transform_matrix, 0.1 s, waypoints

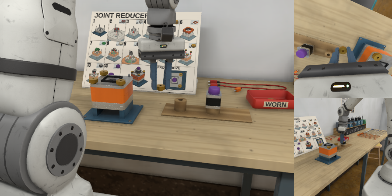R 478 -95 104, 0 1 -100, -40 92 1, 24. Base. Camera -222 -220 334, 91 21 -35, 22 -97 -1
matrix: -0.919 -0.395 -0.002 0.478 -0.395 0.918 0.010 -0.095 -0.002 0.010 -1.000 0.104; gripper: 0.024
base: 0.000 0.000 0.000

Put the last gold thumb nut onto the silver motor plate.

matrix: -0.833 -0.553 -0.003 0.483 -0.553 0.833 0.008 -0.086 -0.002 0.008 -1.000 0.114; gripper: 0.019
